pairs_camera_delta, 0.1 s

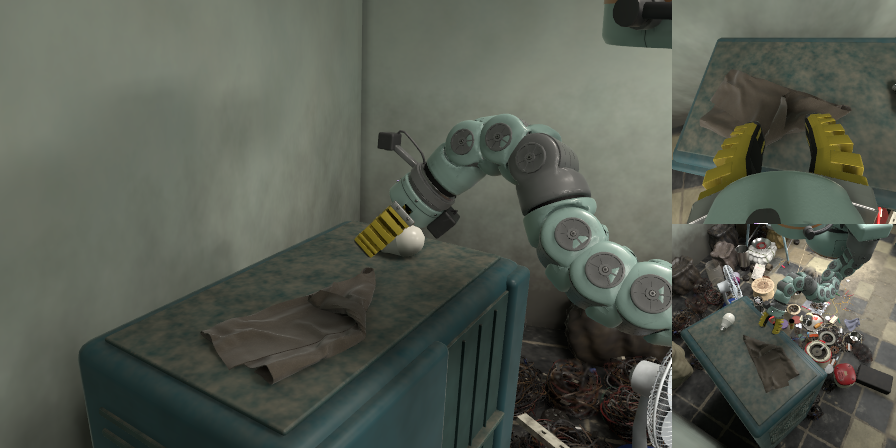R 55 16 832, -65 59 48, 37 -31 88, 45. Camera 427, 0 -94 -34

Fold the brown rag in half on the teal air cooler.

position x=-8 y=+6 z=+5 rotation rx=+0.0 ry=+0.5 rz=-0.1 grip=-1
